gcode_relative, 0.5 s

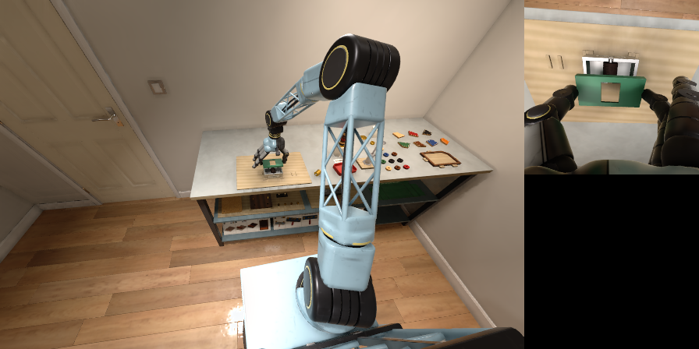R 728 1 99, 0 2 -100, 6 100 2, 111, tips 0 -71 177, 30 108 170, 0 64 179, -30 101 173. Camera 16 190 804, 66 -12 -75, -18 -98 0

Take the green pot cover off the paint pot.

G91 G1 X52.4 Y-3.5 Z-52.4 A0.0 B0.0 C0.0 S96.0
M100 (index) 0.0 -5.5 3.6
M100 (ring) 0.0 -2.3 0.6
